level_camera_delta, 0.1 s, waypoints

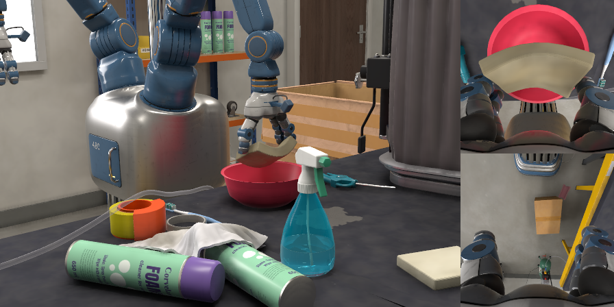R -572 127 1475, 0 100 0, 62 0 -79, 115, tips 0 -72 116, 15 70 117, -15 70 117. L 74 285 1367, 0 100 0, -77 0 -63, 108, tips 0 65 117, 15 -67 118, -15 -64 118. Camera 429, -1 22 97, 100 2 0

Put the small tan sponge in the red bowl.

R500500500500500500500 L501545499501501499497t500498500i500502500m500500500
